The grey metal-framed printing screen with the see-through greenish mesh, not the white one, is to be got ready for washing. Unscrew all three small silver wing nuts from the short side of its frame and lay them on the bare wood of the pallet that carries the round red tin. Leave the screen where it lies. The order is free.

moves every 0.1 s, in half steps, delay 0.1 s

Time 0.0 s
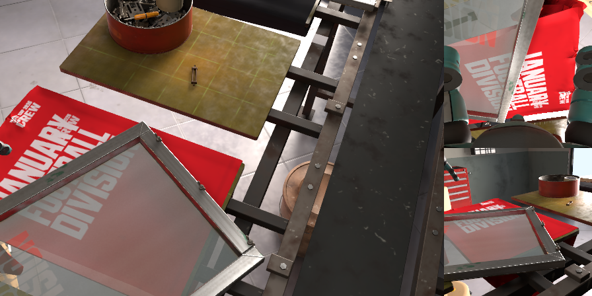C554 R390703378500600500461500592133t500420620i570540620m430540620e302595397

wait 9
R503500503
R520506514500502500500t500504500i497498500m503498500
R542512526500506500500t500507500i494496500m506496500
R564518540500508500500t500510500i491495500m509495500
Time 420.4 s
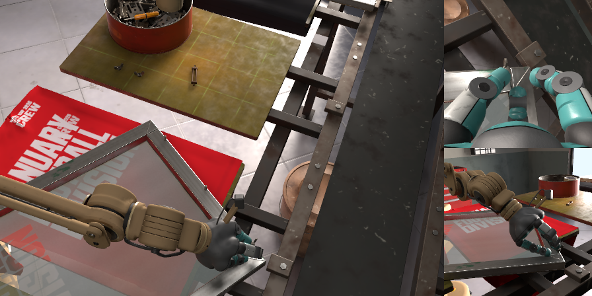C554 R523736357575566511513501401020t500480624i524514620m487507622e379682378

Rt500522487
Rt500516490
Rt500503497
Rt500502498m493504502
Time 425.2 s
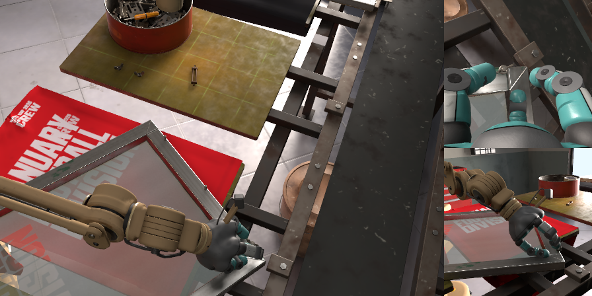C554 R523736357575566510515499401038t500460620i524514620m482510621e379682377

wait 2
R503502503
R503496503
R501492504
R501490501
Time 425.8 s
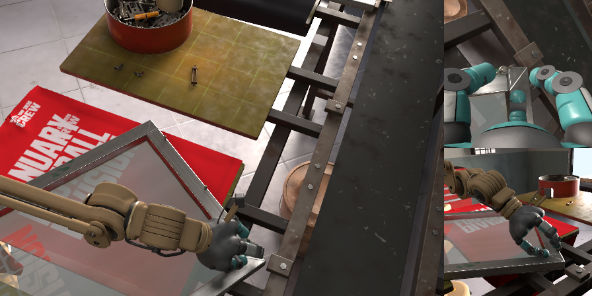C554 R523735357574566510515499401040t500460620i524514620m480512622e379682378

hold
hold
hold
R500492500m497502502
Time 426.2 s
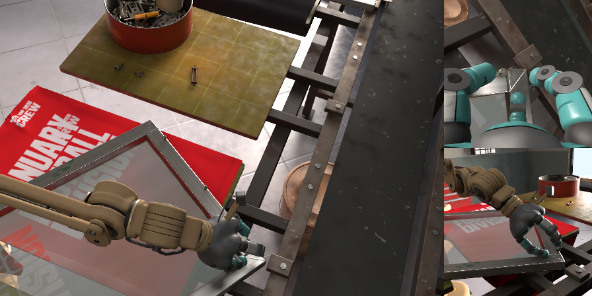C554 R523734357575566511515500401043t500460620i524514620m475514624e379682378

R500486500
R499488501
hold
R500498500
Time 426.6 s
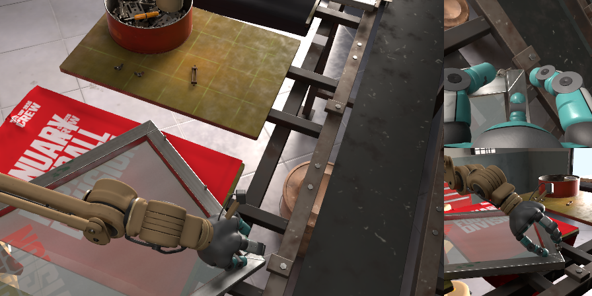C554 R523732357575566511515500401046t500460620i524514620m472516626e378681378

hold
R499498499m493504500
Rm505497497
Rm507496497
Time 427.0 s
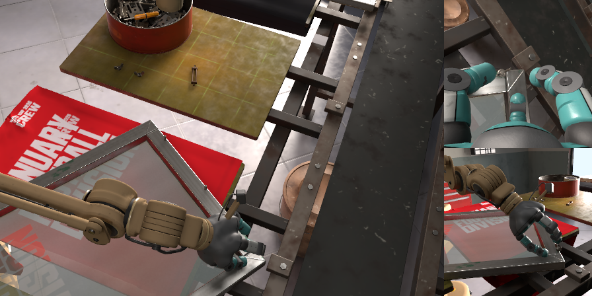C554 R523732357575566511515500401047t500460620i524514620m470517626e378681378

Rm510494496
Rm507496497
hold
hold
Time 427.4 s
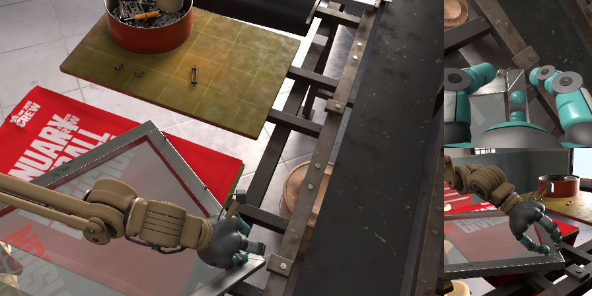C554 R523732357575566511515500401039t500460620i524514620m480512621e378681378

hold
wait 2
R515506495494500489500
R528512494490500479500
R524518495494500483500
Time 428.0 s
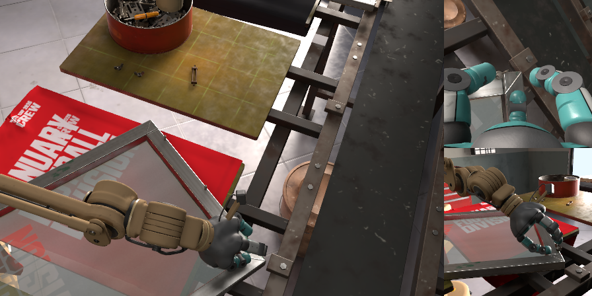C554 R526733356579560509515495401039t500460620i524514620m480511621e379684378

R507518498498500493500
R499514499
R497510500500498500500
R499508501500484500500
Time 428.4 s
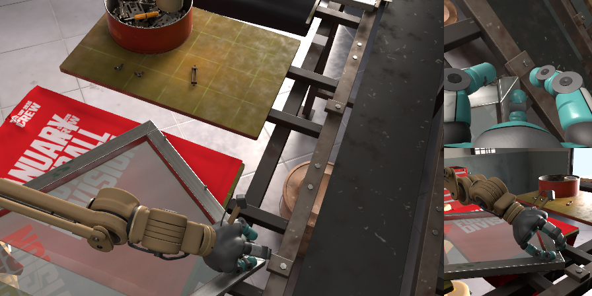C554 R527736356581558509515494401037t500460620i524514620m484509619e380685377

R497506503500468500500m494503502
R496504501500462500500t500501499m491505503
R496502501501464501500t500502499
R499498501m489506504
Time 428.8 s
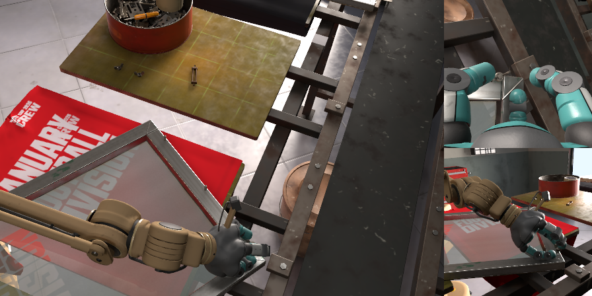C554 R526736357577559527537493408037t500460619i524514620m484509619e381694373

R500494500503498500500t500503499m488507505
R496494501501514504500m486508506
R489498503500526511500t500501500
R486502503500532514500t500499501m492505504
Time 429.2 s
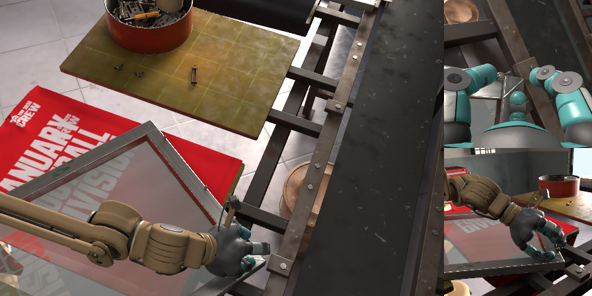C554 R525734357576561522531495405040t500462619i524514620m477513622e380689375

R486504503502530513500t500498501m496503503
R492508503502520507500m497502502
R497512503501508504500
R499512501
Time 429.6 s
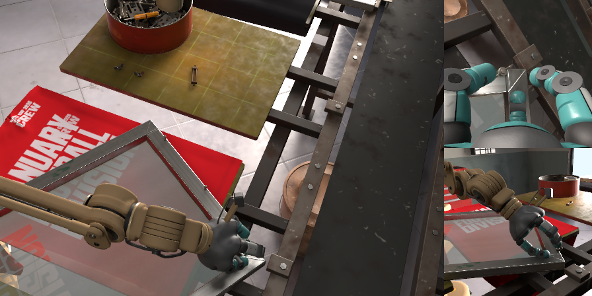C554 R523735357575565511517497402039t500460620i524514620m480511622e379683377

hold
hold
hold
Rt500512502
Rt500511503
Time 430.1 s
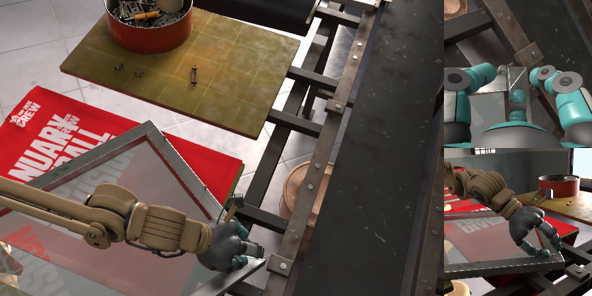C554 R523736357575566511517496402037t500461620i524514620m482510621e379683377

Rt500511503
Rt500511501
R506508500t500511500
Rt500511499
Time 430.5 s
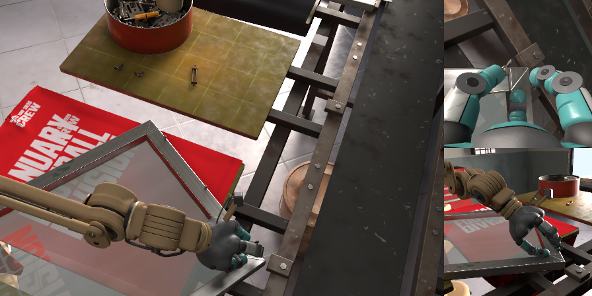C554 R523735357574566511517497402029t500473624i524514620m482511621e379683378

Rt500511498
Rt500511497
Rt500515494
Rt500520489
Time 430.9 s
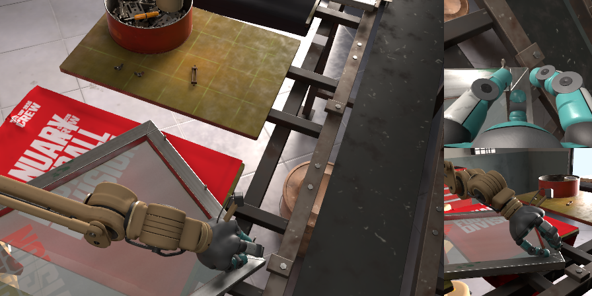C554 R523735357574566511517497402023t500483622i524514620m482511621e379683378

R504508499t500520486
Rt500511492
Rt500492503
Rt500489503
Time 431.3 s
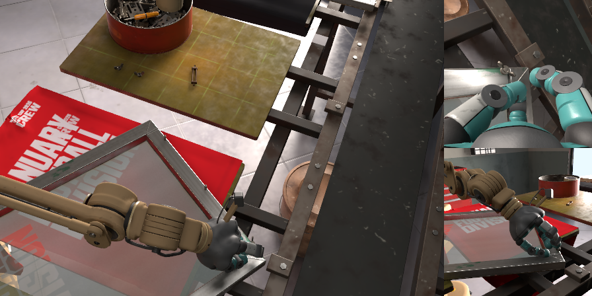C554 R523736357574566511517497401012t500498613i524514620m482510621e379683378

Rt500489503
Rt500489502
Rt500489500
Rt500488501
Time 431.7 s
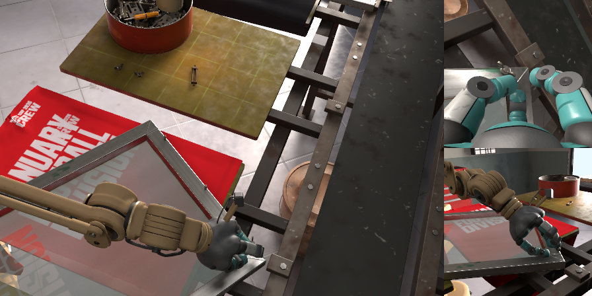C554 R523736357574566511517497401022t500484616i524514620m482510621e379683378

Rt500486502
Rt500482503
Rt500483503
hold
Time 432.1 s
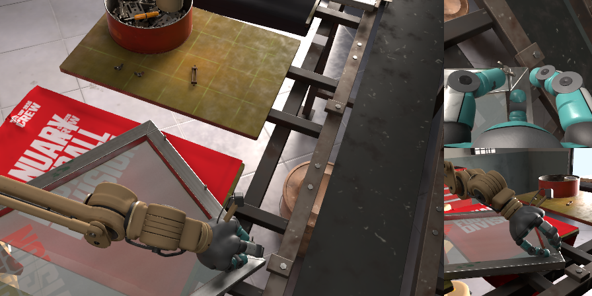C554 R523736357574566511517497401034t500466619i524514620m482510621e379683378

hold
hold
hold
R503498500t500499500
R506488500500502497500
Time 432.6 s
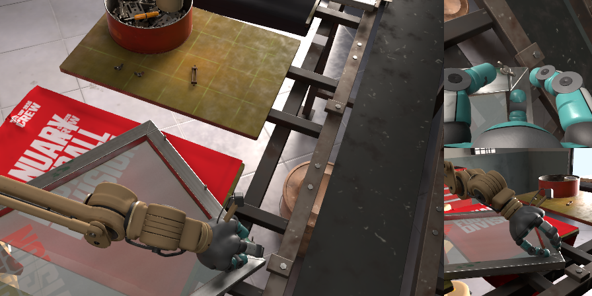C554 R523735357574566511517497401038t500460620i524514620m482510621e379683378

R513486498498514493500
R517488497497528489500m496502502
R520494497497536486500
R520500497497536486500
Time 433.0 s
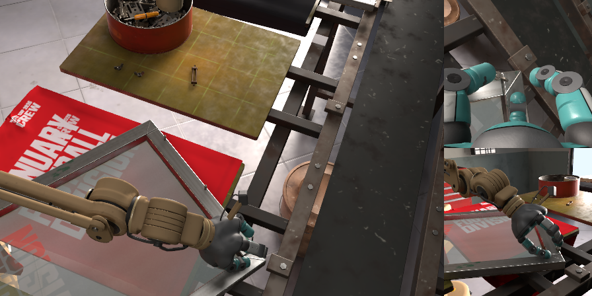C554 R526733356578562500503495400044t500460620i524514620m475515624e379681381

R511510497497524492500
R503516500
R500516500m497501501
R501514501500498500500
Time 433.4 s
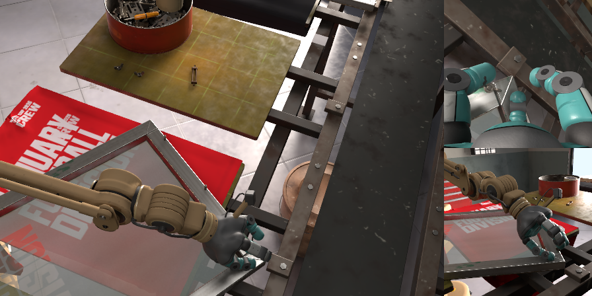C554 R528735356581558488489494401040t500460620i524514620m479512623e380682382

R501512504501484501500
R500510503501472501500t500501500
R499510501500464500500
R499508501501462499500
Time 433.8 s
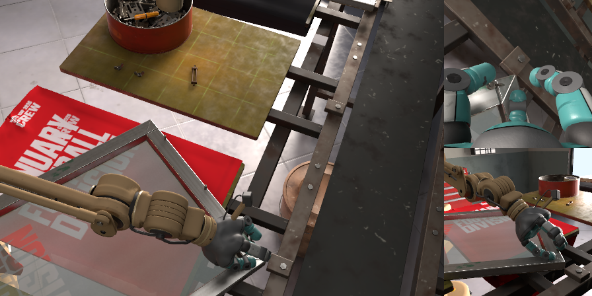C554 R527735356581558498502494400039t500460620i524514620m481511622e380683379

R499508501501462499500
R499508501501462499500
R499508501503460500500
R500506500503464500500t500501499
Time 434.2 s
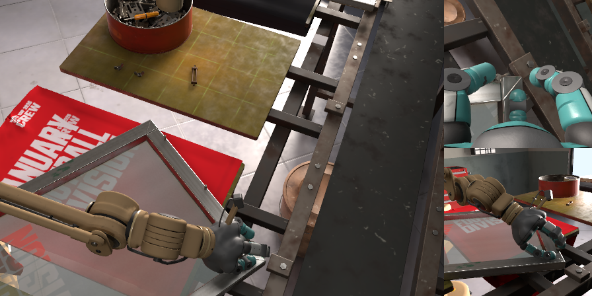C554 R526735357580558517525494403038t500460620i524514620m482510622e380687376

R500502500501480499500
R500496500501498499500
R496496501501514504500
R490498502500526511500m494503502
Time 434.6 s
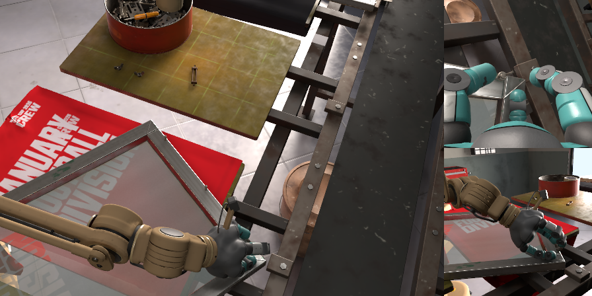C554 R526735357576559527537494407039t500461619i524514620m480512623e381692374

R486500506500532514500t500499501
R486502503502530513500
R492506503500520508500m496502502
R496510501
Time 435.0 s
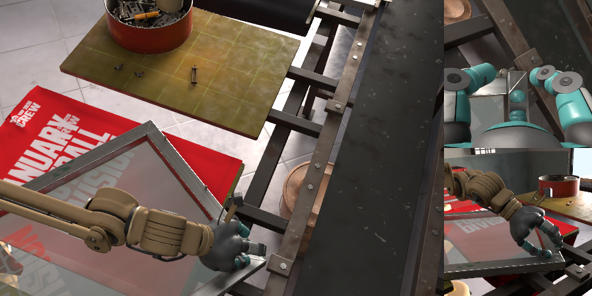C554 R524735357575564513520497402040t500460620i524514620m479512623e379684377

R499510501
R501506501501500501500
R501504501
hold
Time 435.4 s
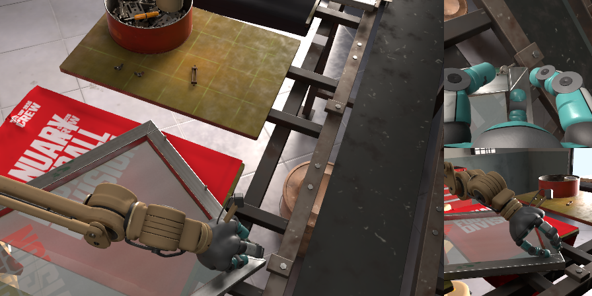C554 R523736357575566510516497401038t500460620i524514620m483510622e379683378

Rt500509500
Rt500511503
Rt500511503
R501504501t500511502
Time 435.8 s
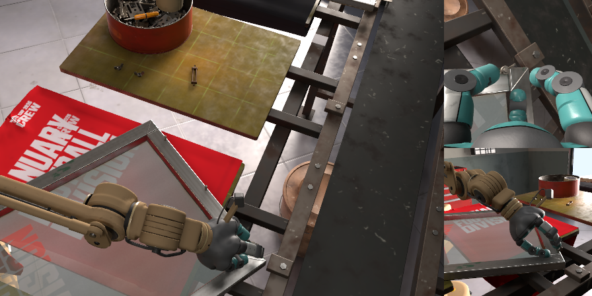C554 R523736358575566511516497401033t500466623i524514620m482510622e379682378

Rt500511501m494503503
Rt500511500
R504506499t500511499m495503503
Rt500512497
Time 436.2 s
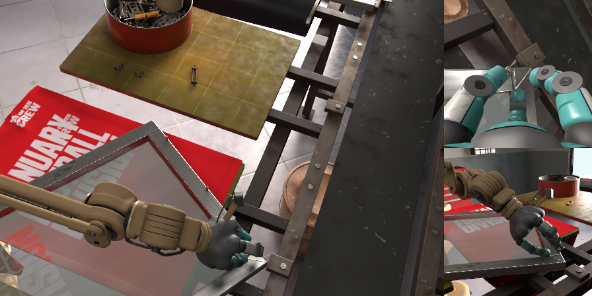C554 R523736358574566511516498401026t500477624i524514620m483510622e379682378

Rt500518492
Rt500524485
R501504499t500516490
Rt500503496
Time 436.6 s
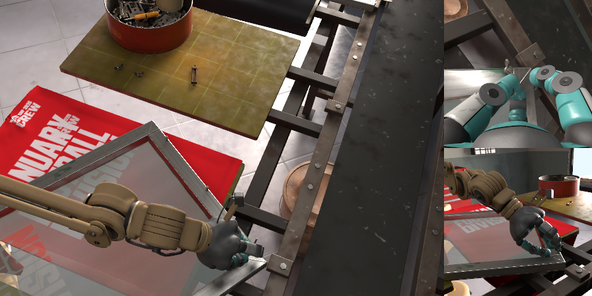C554 R523736357574566511516498401011t500498614i524514620m484509622e379682378

Rt500494502m493504503
Rt500500499
Rt500498503
Rt500493504
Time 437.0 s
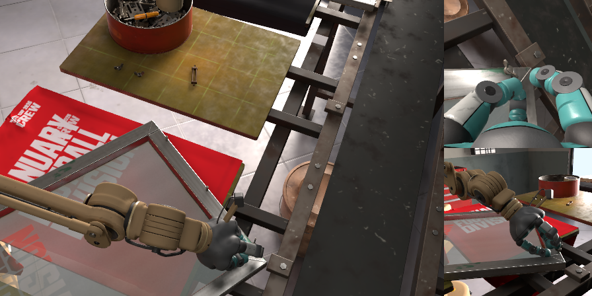C554 R523736357575566511516498401012t500496614i524514620m485509621e379682378

Rt500489502
Rt500489503
Rt500489501
Rt500489500
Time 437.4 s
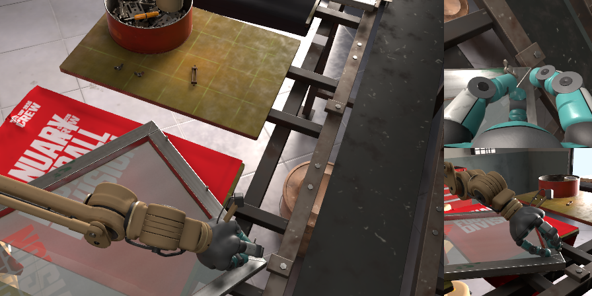C554 R523736357575566511516498401020t500484618i524514620m484509621e379682378

Rt500489499
Rt500486501
Rt500483502
Rt500486502
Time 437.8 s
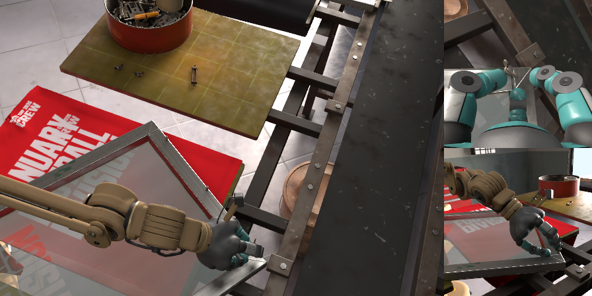C554 R523736357575566511516498401030t500469619i524514620m484509621e379682378

hold
hold
R503494500
R504484499
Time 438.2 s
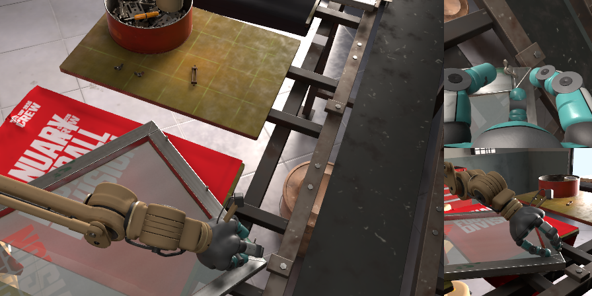C554 R523735357574566511516498401036t500460620i524514620m484509622e379682378

R510482496499510496500
R514486494498522490500
R517492497496526487500
R518498495494526489500
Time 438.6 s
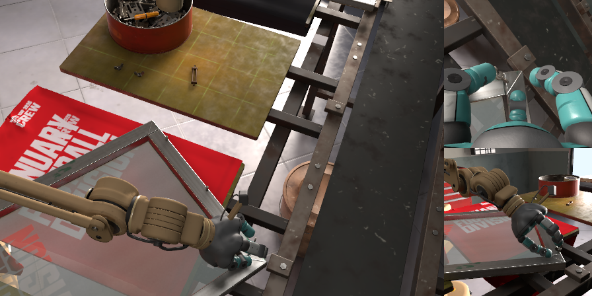C554 R525733356578563503506496400041t500460620i524514620m478513624e379682379

R520500494494526489500
R517504494494526489500
R510508498496518493500
R503512500497506497500
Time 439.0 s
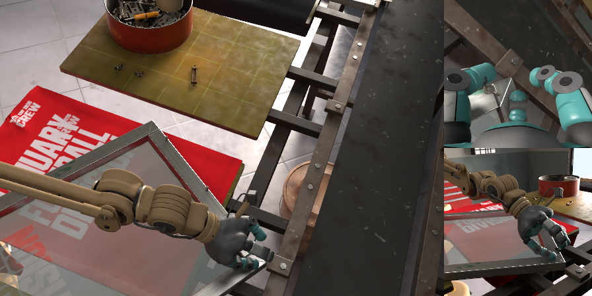C554 R530734355581556485487493401041t500460620i524514620m478513625e380684383

R499508499499492499500
R497504500500482500500m498501501
R496502504500486500500
R495502509
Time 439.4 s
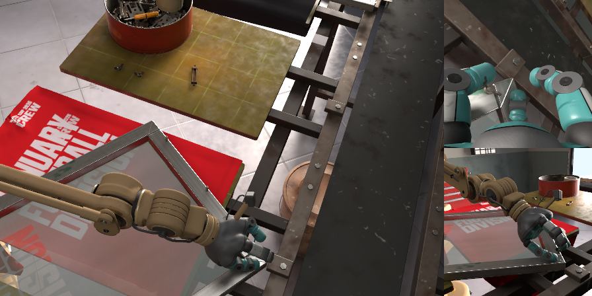C554 R529735355583556491494492400040t500460620i524514620m480512624e380683381

R495506509
R497510503501496501500
R499510501501486501500t500500499
R499508501500474503500
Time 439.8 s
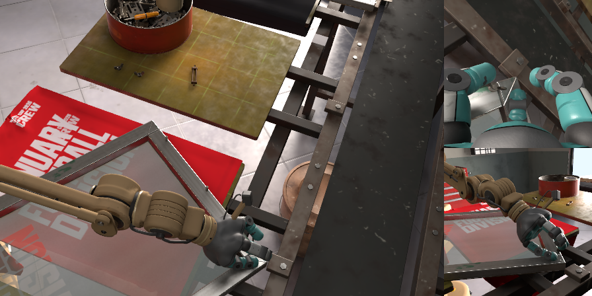C554 R528735356583556495499492400038t500460620i524514620m482510623e380683381

R497506503499466501500
R496506501500464500500
R496504501501466499500t500501500
R497504500501466501500t500501501
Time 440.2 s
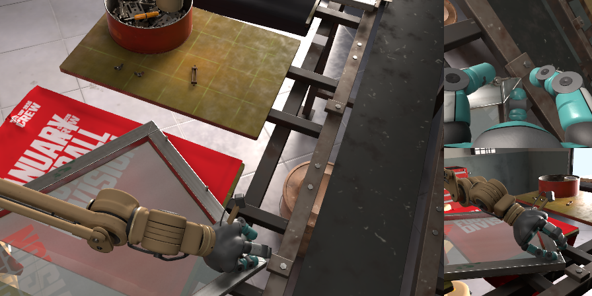C554 R527736357582556514522492403037t500459619i524514620m484509622e380686376

R497504500501464501500
R497502500500466500500t500502502m493504503
R499496499501482499500
R497492500501500501500t500503500m494503503
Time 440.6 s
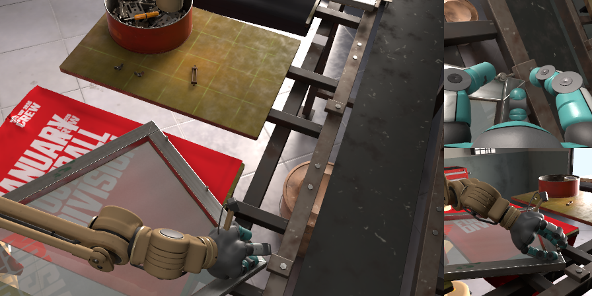C554 R527736357577556529541492409037t500459621i524514620m484509622e381695373

R493492502502516507500t500503498
R487496504502528513500t500502496
R483500506502532518500t500501495
R483500506502532518500t500498499
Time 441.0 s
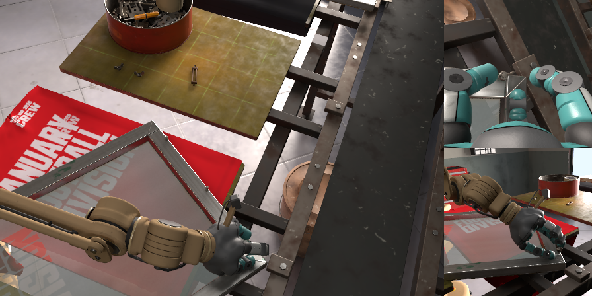C554 R525735357576562517525496403037t500462618i524514620m481511624e379686376

R489506503502520510500t500498501
R496510501500508503500
Rt500499502
R501506501
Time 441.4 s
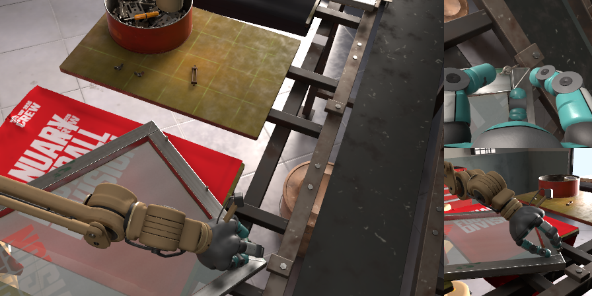C554 R523736357575565511516497401036t500460619i524514620m484509623e379682378

R501504501
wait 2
R501498501m494503503
R504492501
R513490507501500493500m495503502
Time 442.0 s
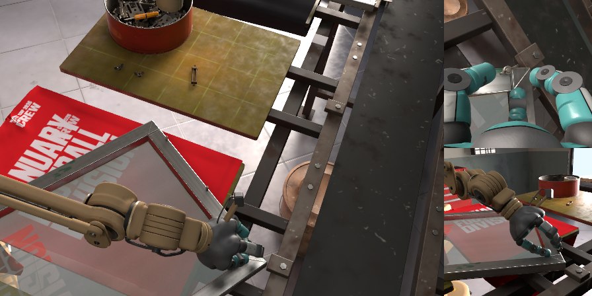C554 R523735357575566511516497401037t500460620i524514620m483510623e379682378

R524492512501502487500
R529496516503504486500
R527498518503504486500
R516498515501502490500
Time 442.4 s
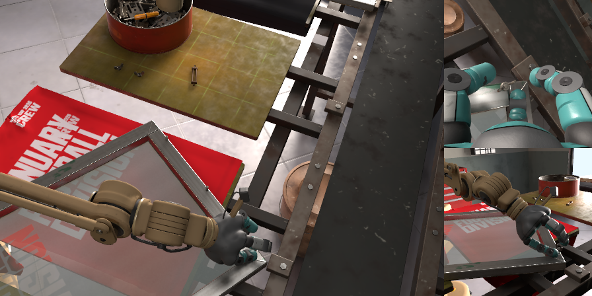C554 R529734361581558510514497401040t500460620i524514620m479512625e380686379

R503498511
R493498510
R492500511m499501501
R492500514
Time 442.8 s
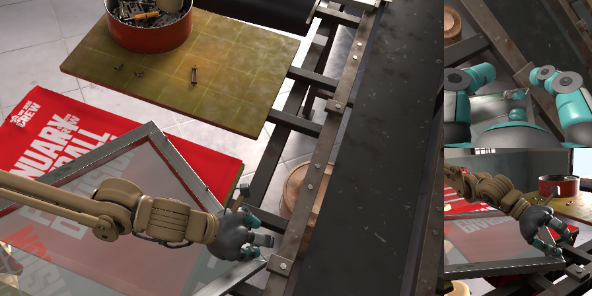C554 R529734363582557510514497401041t500460620i524514620m479512625e380684380

R492500511m498501501
Rm497502501
R497500503
hold
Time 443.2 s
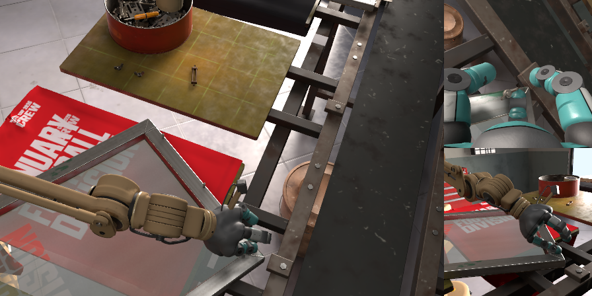C554 R528734364582557510514497401040t500460620i524514620m479512625e379682381

Rm496502501
hold
R500500497500498500500
R498496476496494501500m496502501
R495496456493492504500m497502501
